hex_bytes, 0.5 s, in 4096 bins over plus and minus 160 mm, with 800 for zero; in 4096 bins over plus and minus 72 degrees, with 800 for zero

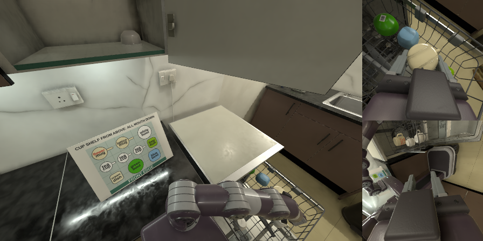R 500 611 -259, -34 71 61, 35 70 -62, 42. L 613 841 290, 40 64 65, 85 0 -53, 72. Base. Head 60 40. Camera 1523, 0 64 77, 100 0 0

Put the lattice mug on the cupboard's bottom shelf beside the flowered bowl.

8008008008008008008DFB977B84EA7F07E37FA582800800800800800
